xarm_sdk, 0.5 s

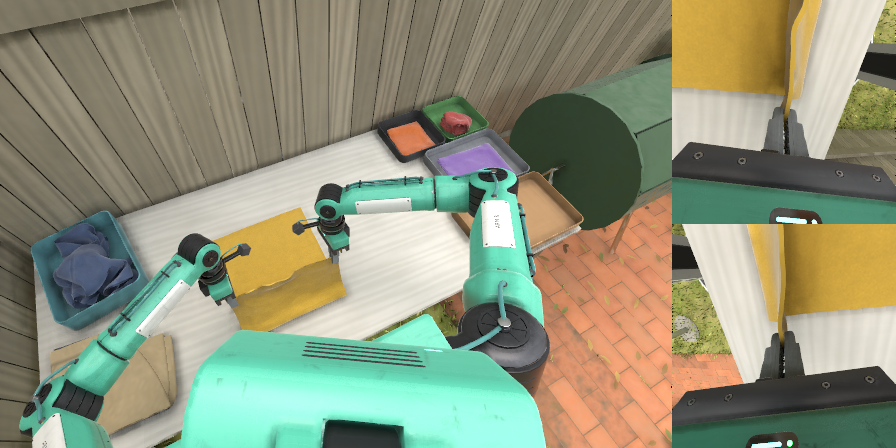R 493 -214 139, -26 7 -96, 96 0 -27, 3. L 494 87 139, -26 -7 -96, -96 0 26, 3. Base. Camera 79 4 1067, 47 -25 -85, -44 -90 2
right.set_servo_cartesian([492.6, -214.2, 139.0, -164.6, -3.6, 88.8])
right.set_gripper_position(23)
left.set_servo_cartesian([494.1, 87.0, 138.8, 164.6, -3.7, -89.0])
left.set_gripper_position(24)
base.move(0.0, 0.0, 0.0)

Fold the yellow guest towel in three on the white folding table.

right.set_servo_cartesian([546.0, -213.5, 96.7, -153.0, -3.7, 88.1])
right.set_gripper_position(6)
left.set_servo_cartesian([549.4, 87.0, 97.4, 153.5, -3.5, -88.3])
left.set_gripper_position(4)
base.move(0.0, 0.1, 0.0)
